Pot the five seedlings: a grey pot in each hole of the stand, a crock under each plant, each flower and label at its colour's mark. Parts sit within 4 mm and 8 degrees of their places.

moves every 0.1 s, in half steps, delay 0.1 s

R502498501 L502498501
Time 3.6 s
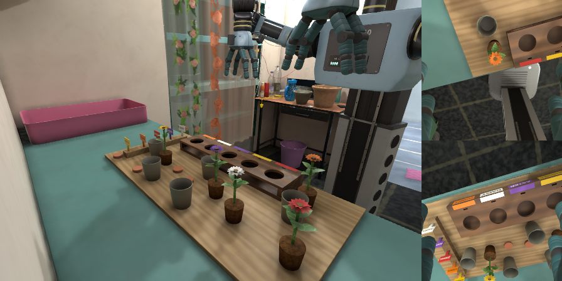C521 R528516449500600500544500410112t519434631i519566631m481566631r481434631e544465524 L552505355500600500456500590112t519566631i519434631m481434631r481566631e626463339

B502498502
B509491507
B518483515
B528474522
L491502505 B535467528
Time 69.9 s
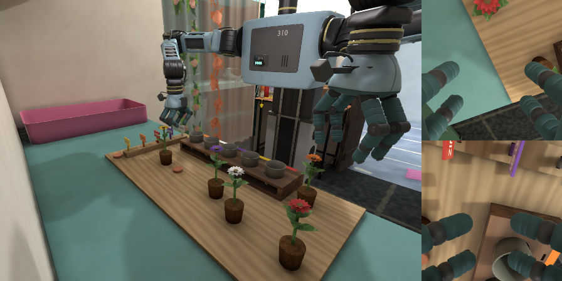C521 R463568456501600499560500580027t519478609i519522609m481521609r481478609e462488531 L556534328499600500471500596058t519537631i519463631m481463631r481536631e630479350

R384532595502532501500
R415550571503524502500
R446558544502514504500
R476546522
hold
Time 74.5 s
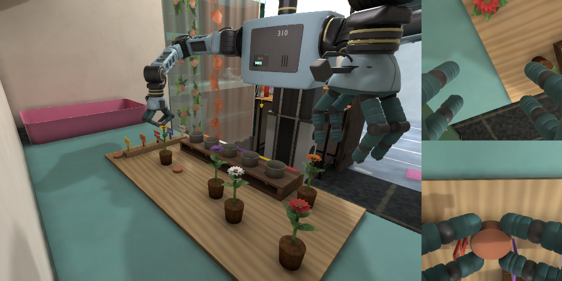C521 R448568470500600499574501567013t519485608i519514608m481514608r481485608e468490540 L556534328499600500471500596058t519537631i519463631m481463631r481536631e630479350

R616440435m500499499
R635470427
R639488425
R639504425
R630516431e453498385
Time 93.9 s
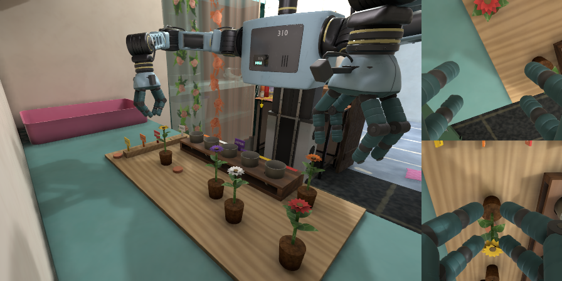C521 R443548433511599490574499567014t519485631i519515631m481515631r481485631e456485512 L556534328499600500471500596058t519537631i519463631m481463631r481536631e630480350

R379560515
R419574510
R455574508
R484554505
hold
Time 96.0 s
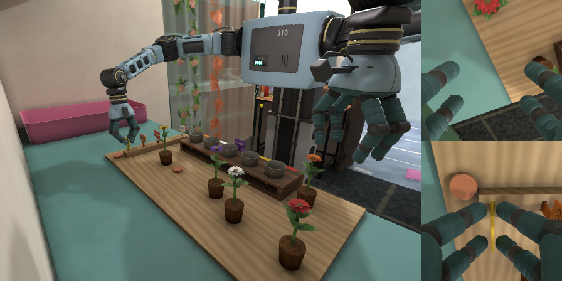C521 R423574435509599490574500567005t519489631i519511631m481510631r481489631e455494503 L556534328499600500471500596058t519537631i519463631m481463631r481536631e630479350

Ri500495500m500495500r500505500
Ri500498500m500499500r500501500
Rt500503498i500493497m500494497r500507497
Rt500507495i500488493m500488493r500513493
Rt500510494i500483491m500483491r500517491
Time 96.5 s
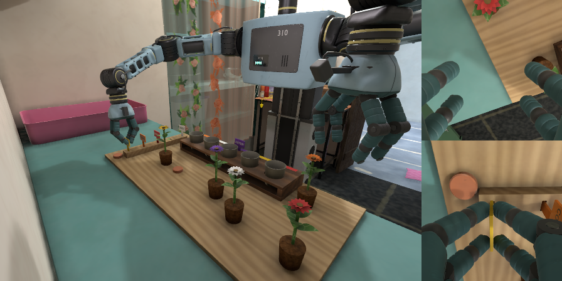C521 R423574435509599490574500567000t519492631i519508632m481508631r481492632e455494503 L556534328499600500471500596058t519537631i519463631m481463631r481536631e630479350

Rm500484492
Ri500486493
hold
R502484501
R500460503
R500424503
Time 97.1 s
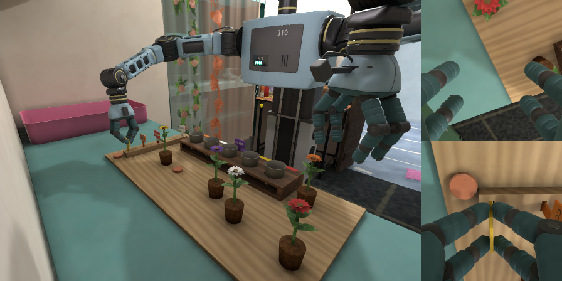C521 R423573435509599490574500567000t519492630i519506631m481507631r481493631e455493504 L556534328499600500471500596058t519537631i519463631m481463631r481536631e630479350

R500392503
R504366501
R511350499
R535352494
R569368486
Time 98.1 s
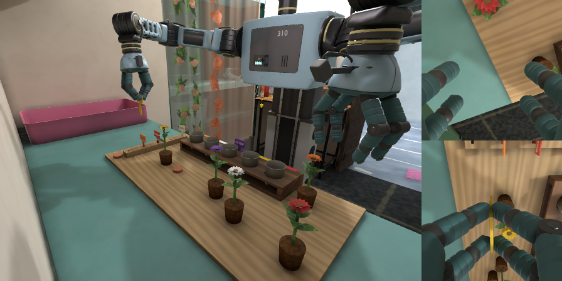C521 R447533430508599490574501567000t519493630i519506631m481507631r481493631e456479511 L556534328499600500471500596058t519537631i519463631m481463631r481536631e630480350

R665498466
R665500466
R665500466
R665500466e503476418
R664500468e510472406
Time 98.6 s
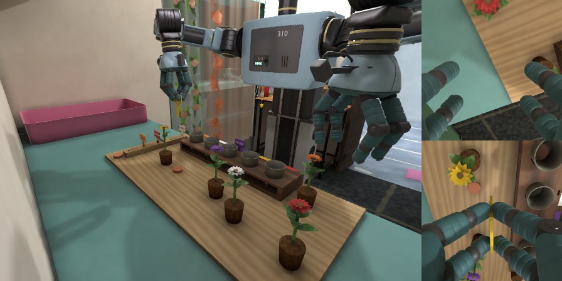C521 R481532422508599490574501567000t519493630i519506631m481507631r481493631e456476500 L556534328499600500471500596058t519537631i519463631m481463631r481536631e630480350

R664500468
R664500468
R665502466
R664504468
R659518469
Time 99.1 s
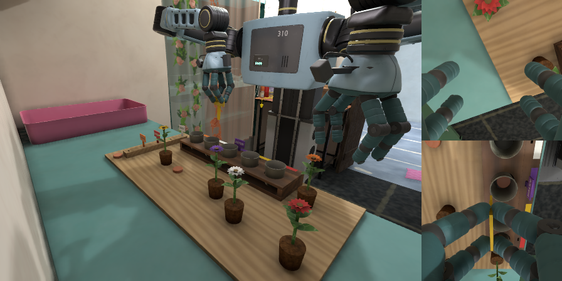C521 R514532415508599490574501567000t519493630i519506631m481507631r481493631e462470475 L556534327499600500471500596058t519537631i519463631m481463631r481536631e630480350

R646538472
R617570480
R575600488
R538612497
R514606501
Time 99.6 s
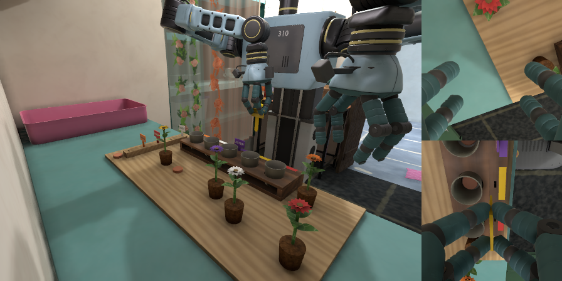C521 R539545409508599491574500567000t519493630i519506631m481507631r481493631e473474455 L556535327499600500471500596058t519537631i519463631m481463631r481536631e630480350

R505578504e505530484
R502544504
hold
hold
hold
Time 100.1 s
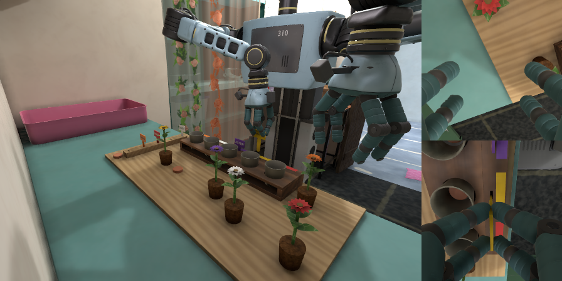C521 R540557409509599490574500567000t519493630i519506631m481507631r481493631e474477453 L556535327499600500471500596058t519537631i519463631m481463631r481536631e630480350

hold
R505518496
R509534492
R511540493
R505534496
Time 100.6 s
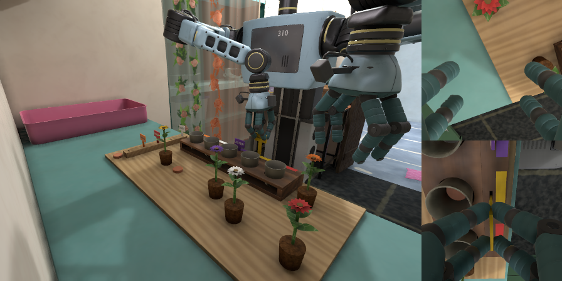C521 R541562408509599490574500567000t519493630i519506631m481507631r481493631e475480451 L556534327499600500471500596058t519537631i519463631m481463631r481536631e630480350

R503520500
R500510503
hold
hold
hold
R500514503
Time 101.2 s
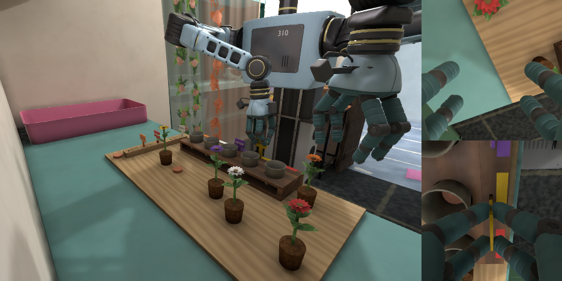C521 R542564408509599490574500567000t519493630i519506631m481507631r481493631e476481450 L556534327499600500471500596058t519537631i519463631m481463631r481536631e630480350

R500528503
R500538503t500508497
R500538503
R500526503
hold
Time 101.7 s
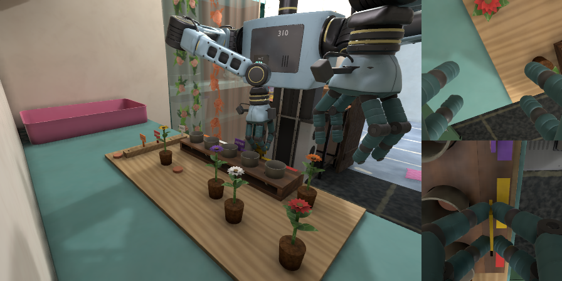C521 R542570408509599490574500567000t519492630i519506631m481507631r481493631e477485449 L556534327499600500471500596058t519537631i519463631m481463631r481536631e630480350

R500504503
hold
hold
R500502503t500506497i500489495m500488494r500512494
R502500504t500502499i500496498m500496498r500504498
R504500505t500499500i500501500m500501500r500499500
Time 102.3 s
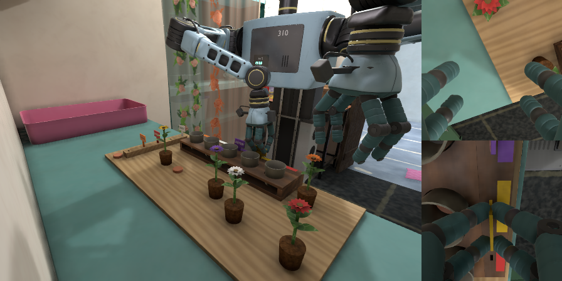C521 R542571408509599490574500567000t519492630i519507631m481507631r481493631e477485449 L556535327499600500471500596058t519537631i519463631m481463631r481536631e630480350

Rt500497500i500503500m500503500r500497500
R504498505t500495500i500505500m500505500r500495500
R504492505
R502472504t500498500
R500454503t500499500i500503500m500503500r500497500
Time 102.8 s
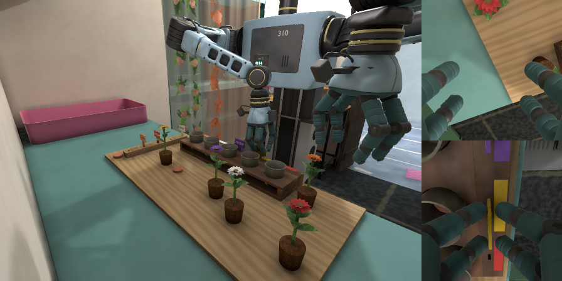C521 R542570408509599490574500567008t519487630i519512631m481512631r481488631e477484449 L556535327499600500471500596058t519537631i519463631m481463631r481536631e630480350

R500440503t500499501
R499440504i500502500
R500456503
Rt500499500
hold
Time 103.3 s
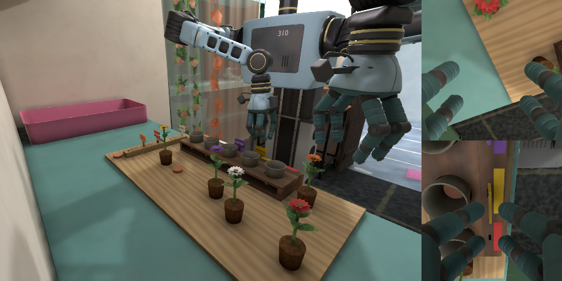C521 R542560408509599490574500567012t519486631i519514631m481514631r481486631e475479451 L556534327499600500471500596058t519537631i519463631m481463631r481536631e630480350

R500498503
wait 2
Rt500497501i500503501m500503501r500497501
Rt500485504i500515504m500515504r500485504
Rt500467504i500534504m500534504r500467504
Rt500456500i500544501m500545501r500457501
Rt500465497i500540497m500540497r500460497
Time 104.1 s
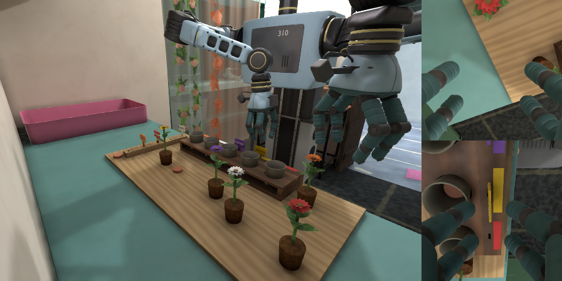C521 R542559408509599490574500567052t519464636i519533635m481533635r481467635e475479451 L556534327499600500471500596058t519537631i519463631m481463631r481536631e630480350

Rt500477495
hold
Rt500496499
Rr500498499
R498486503
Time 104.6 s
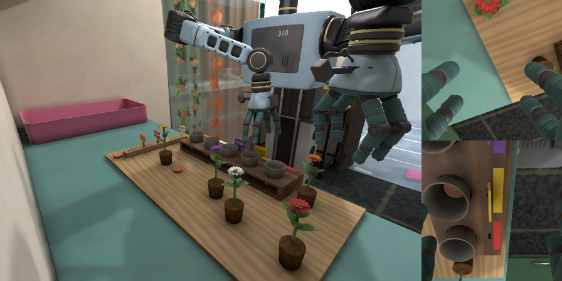C521 R542559408509599490574500567112t519434631i519565632m481565632r481435632e475479451 L556534327499600500471500596058t519537631i519463631m481463631r481536631e630480350

R492460504499498502500
R465442509499492502500t500512500i500489500m500489500r500512500
R427436516500484503500
R388448524502474504500t500511499i500489499m500489499
R361466529502468504500t500510499i500490499m500490499r500509499
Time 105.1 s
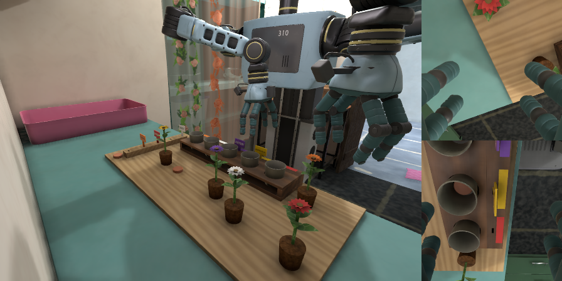C521 R535551410509599490570501571096t519445632i519557632m481557632r481444632e469475460 L556535327499600500471500596058t519537631i519463631m481463631r481536631e630480350

R349484532504464505500t500511498i500490499m500490499r500510499
R344494531504464505500t500512493i500488496m500489496r500510498e447500614
R343498533502464507500t500514486i500488489m500488489r500511491
R343500533502464507500t500516483i500484484m500484484r500514485
R342500534502462507500t500513486i500485484m500485484r500516483
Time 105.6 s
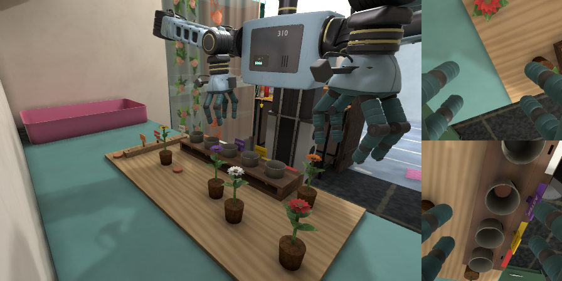C521 R504547415508599493550502586061t519463622i519541626m481541626r481458628e458475484 L556535327499600500471500596058t519537631i519463631m481463631r481536631e630480350

R340500533502462507500t500510490i500488487m500488487r500513486
R340500533502462507500t500508495i500491491m500491491r500510490
R340500533502464507500t500503498i500492495m500492495r500508494
R342502534502464507500t500503499i500498497m500497497r500503497
R342500534502464507500i500497499m500497499r500502498
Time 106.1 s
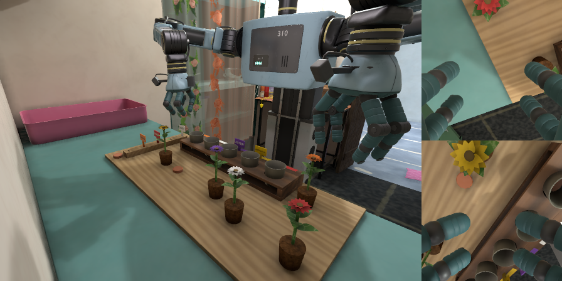C521 R471547422506600496525502597031t519477609i519524610m481524610r481475610e455479499 L556534327499600500471500596058t519537631i519463631m481463631r481536631e630480350

R340500533502464507500t500501500i500499500r500501499e500504523
R340500533502462507500t500502499i500496499m500497499r500504498
R341504531501462508500t500501500i500499500m500499500r500501500
R343510533501464508500m500499500r500502500
R353534530501466508500
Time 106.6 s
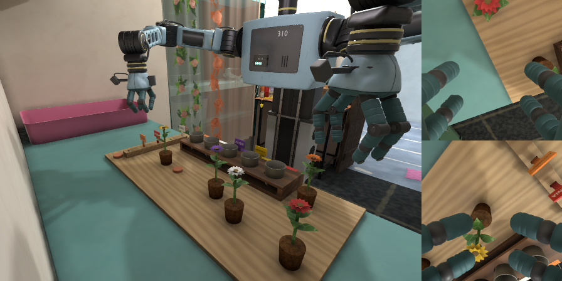C521 R438547428504600498499502600026t519479609i519521609m481522609r481478609e455481502 L556534327499600500471500596058t519537631i519463631m481463631r481536631e630480350

R367564528501470508500
R394598522502476507500
R429626516501482506500
R461630511
R482614507
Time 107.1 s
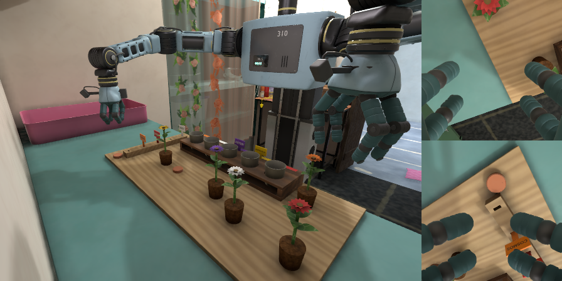C521 R415564432502600500480500598027t519479609i519522609m481522609r481479609e455491494 L556534327499600500471500596058t519537631i519463631m481463631r481536631e630480350

R494578505
R500544503499500504500
hold
hold
hold
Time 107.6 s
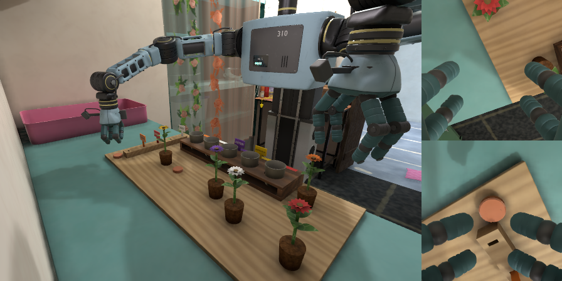C521 R414577433500600500479500598027t519479609i519522609m481522609r481479609e455496492 L556534328499600500471500596058t519537631i519463631m481463631r481536631e630480350

hold
R500520503
R500544503
R500564503
R500568503
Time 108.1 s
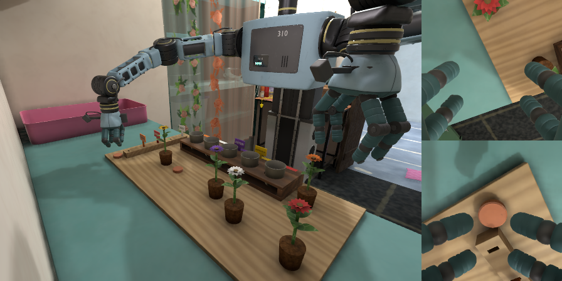C521 R413583433500600500479500598027t519479609i519522609m481522609r481479609e456499490 L556534328499600500471500596058t519537631i519463631m481463631r481536631e630480350

R500562503
R502550504
R503532502
hold
hold
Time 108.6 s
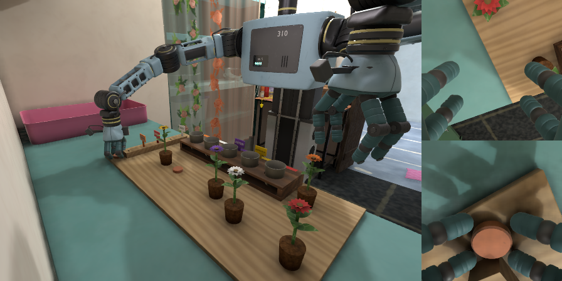C521 R413593433500600500479500598027t519479609i519522609m481521609r481479609e458504486 L556534328499600500471500596058t519537631i519463631m481463631r481536631e630480350

Rt500505500i500495500m500495500r500505500
hold
R502500501t500505500
Rt500505500i500495500m500495500r500505500
Ri500495500m500495500r500505500
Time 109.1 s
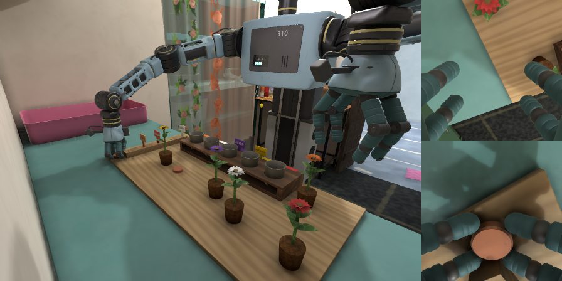C521 R413593433500600500479500598016t519484609i519517609m481517609r481484609e458504486 L556534327499600500471500596058t519537631i519463631m481463631r481536631e630480350

Rt500501500i500499500m500499500r500501500
Rt500500498i500498498m500498498r500502498
Ri500499498r500501498
Rt500503499i500497499m500497499r500503499
Rm500497499
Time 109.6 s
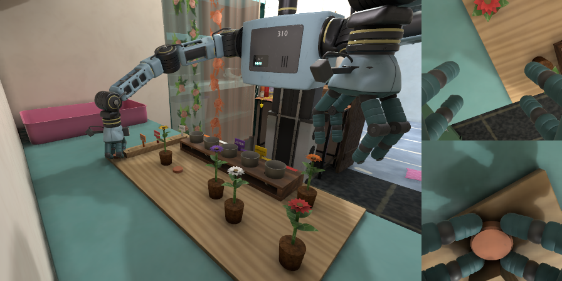C521 R413593433500600500479500598012t519486608i519514608m481515608r481486608e458504486 L556534327499600500471500596058t519537631i519463631m481463631r481536631e630480350

Rt500502501i500499501r500502500
Ri500499499r500502499
Rt500501499
hold
hold
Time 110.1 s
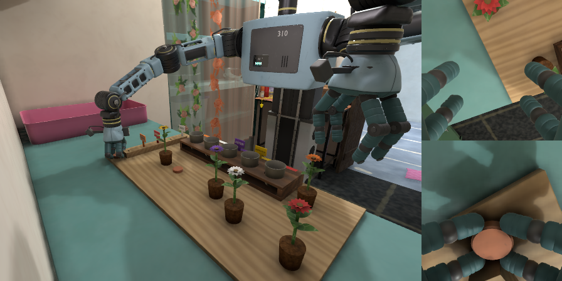C521 R413593433500600500479500598011t519487608i519514608m481515608r481486608e458504486 L556534327499600500471500596058t519537631i519463631m481463631r481536631e630480350

Ri500498499
R502494501
R502466501
R500432503e490456520
R500388503
R505358504
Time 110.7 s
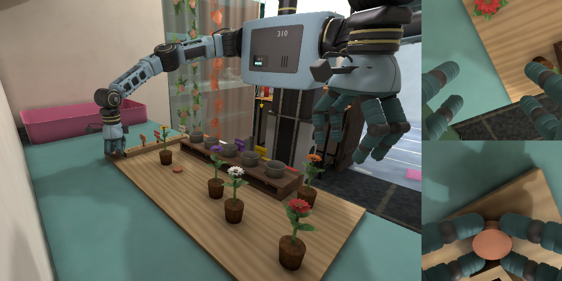C521 R413587433499600499479500598011t519487608i519514608m481515608r481486608e456498490 L556534327499600500471500596058t519537631i519463631m481463631r481536631e630480350

R523342503
R547346501
R588374500
R624408500
R651448501
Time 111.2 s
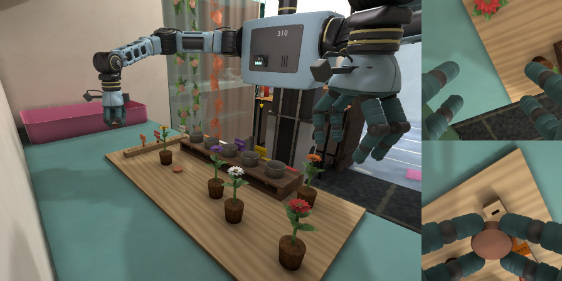C521 R422558432499600499479501598011t519487608i519514608m481515608r481486608e455484502 L556534328499600500471500596058t519537631i519463631m481463631r481536631e630480350

R666474502
R671492501e503484515
R672498500
R672500500
R674502501
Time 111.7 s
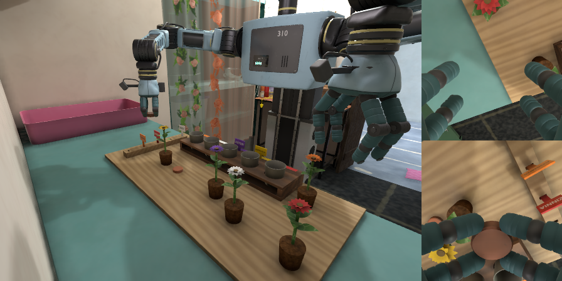C521 R456553432498600499479501598011t519487608i519514608m481515608r481486608e455481507 L556534328499600500471500596058t519537631i519463631m481463631r481536631e630480350

R674502501
R672506500
R665520499
R650540500e506508404
R610570502
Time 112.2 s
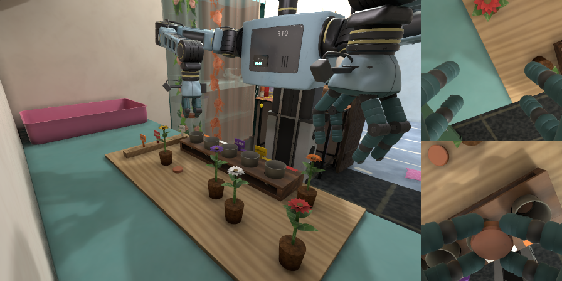C521 R491555431498600499479500598011t519487608i519514608m481515608r481486608e455481494 L556534328499600500471500596058t519537631i519463631m481463631r481536631e630480350

R567592501
R530596503
R510584503
R502554504
hold
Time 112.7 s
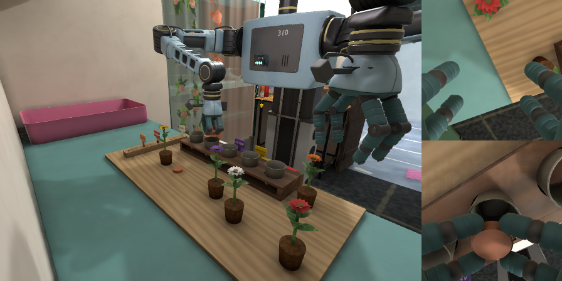C521 R502572431500600500479500598011t519487608i519514608m481515608r481486608e456489485 L556535327499600500471500596058t519537631i519463631m481463631r481536631e630479350

R503508502
hold
hold
hold
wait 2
Rt500499500i500501500m500499499r500500499
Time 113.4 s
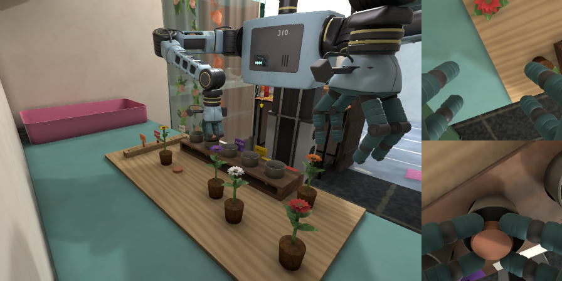C521 R502574431500600500479500598011t519487608i519514608m481515608r481486608e456489485 L556534327499600500471500596058t519537631i519463631m481463631r481536631e630479350

Rt500496500i500504500m500503500r500496500
Rt500494501i500506501m500505501r500494501
Rt500494501i500506501m500505501r500494501
Ri500504501
hold
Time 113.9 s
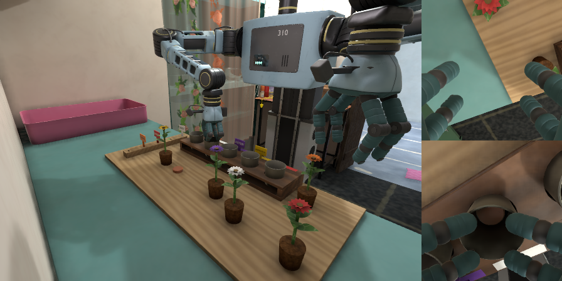C521 R502574431500600500479500598023t519480609i519519609m481519609r481481609e456489485 L556534327499600500471500596058t519537631i519463631m481463631r481536631e630479350

Rm500501500
hold
hold
R500468503
R500438503
R500416503
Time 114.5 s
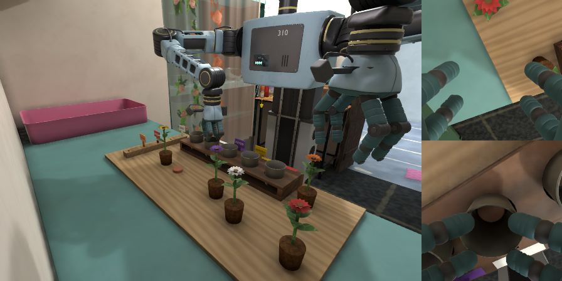C521 R502570431500600499479501598024t519479609i519520609m481520609r481480609e456487486 L556535327499600500471500596058t519537631i519463631m481463631r481536631e630479350

R500420503e501454511
R500444503e502468507
R500470500
hold
hold
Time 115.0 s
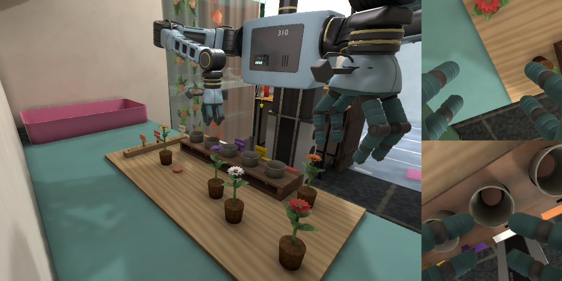C521 R502559431500600499479501598024t519479609i519520609m481520609r481480609e456481488 L556535327499600500471500596058t519537631i519463631m481463631r481536631e630479350

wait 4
R500500503
hold
hold
B496500500
B484500498
B471500497
